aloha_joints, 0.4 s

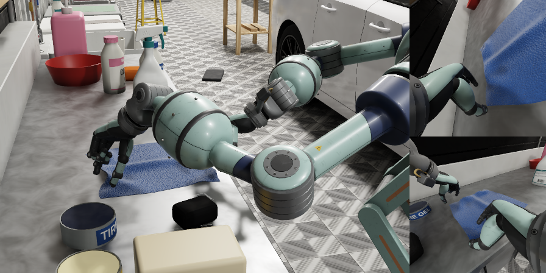R joints 76 -7 -94 90 -153 64 -55, 474 297 939, 1 65 -76, 100 -1 0, 28, tips 15 17 124, 15 76 125, 6 44 74, -10 40 66. L joints 43 59 -31 92 48 -66 -6, 625 472 944, 13 36 -92, -95 32 -1, 35, tips 15 -12 124, 15 -82 125, 6 -43 74, -10 -40 66. Torso joints 393. Camera -75 1180 1419, 50 -78 -37, -85 -53 -1
[0.750, 1.031, -0.546, 1.609, 0.836, -1.155, -0.111, 0.37, 0.015, -0.012, 0.124, 0.015, -0.082, 0.125, 0.006, -0.043, 0.074, -0.010, -0.040, 0.066, 1.327, -0.122, -1.632, 1.576, -2.677, 1.116, -0.954, 0.29, 0.015, 0.017, 0.124, 0.015, 0.076, 0.125, 0.006, 0.044, 0.074, -0.010, 0.040, 0.066, 0.393]

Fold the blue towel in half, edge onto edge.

[0.852, 0.983, -0.583, 1.602, 0.804, -1.178, -0.224, 0.37, 0.015, -0.012, 0.124, 0.015, -0.082, 0.125, 0.006, -0.043, 0.075, -0.010, -0.040, 0.066, 1.381, -0.128, -1.579, 1.587, -2.654, 1.282, -0.868, 0.29, 0.015, 0.017, 0.124, 0.015, 0.077, 0.125, 0.006, 0.044, 0.075, -0.010, 0.040, 0.065, 0.393]
